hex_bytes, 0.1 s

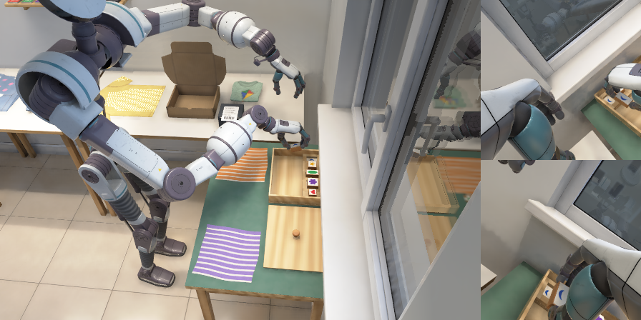R 184 1159 1240, 29 96 -1, 96 -29 -2, 41, tips 22 26 153, 30 87 155, 6 88 155. L 160 1014 1429, 1 100 0, -96 1 29, 60, tips 21 -18 153, 30 -98 155, 6 -98 155. Camera 1270, -4 71 71, 100 5 0

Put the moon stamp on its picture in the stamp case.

8048908857EF7ED846C748008008008008008008008008008018008008008008007EA800800800800800800800800800
